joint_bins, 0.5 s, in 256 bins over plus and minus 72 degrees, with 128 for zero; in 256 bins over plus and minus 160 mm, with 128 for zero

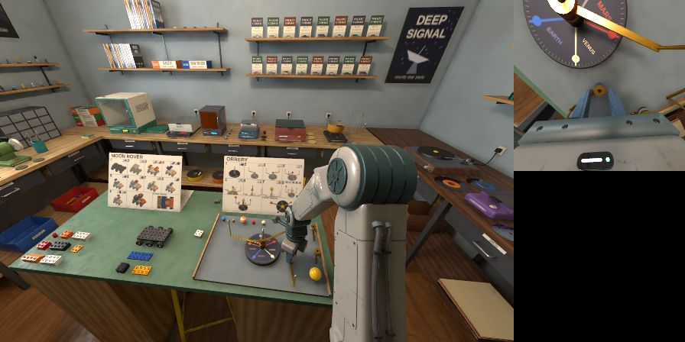R joints 2 26 9 125 -8 29 -43, 461 43 50, 0 0 -100, 83 -55 0, 33. Torso joints 524. Base. Camera 13 155 717, 85 5 -53, 5 -100 0

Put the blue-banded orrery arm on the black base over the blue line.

127 132 127 128 127 124 129 76 128 128 128 128
